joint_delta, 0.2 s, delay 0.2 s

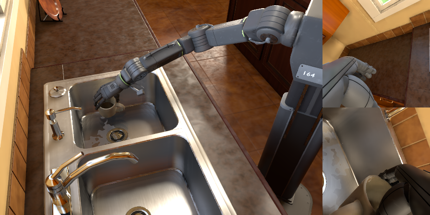R joints -32 55 34 78 36 -37 8, 324 -738 124, -5 -37 -93, 87 -47 14, 77, tips 13 -5 105, 19 89 104, 4 81 107, -10 79 103, -23 81 89. L joints 147 7 -122 77 118 -69 58, 538 -12 587, 0 0 -100, -100 0 0, 81, tips 13 10 103, 18 -89 104, 3 -90 105, -11 -90 102, -24 -88 86. Torso joints 827. Camera 1004 -115 943, -64 -35 -68, -48 88 0

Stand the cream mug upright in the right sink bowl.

R494497504405826593350485t497539499i498476504m501484499r501495500l500501499 L500501500501500500500500
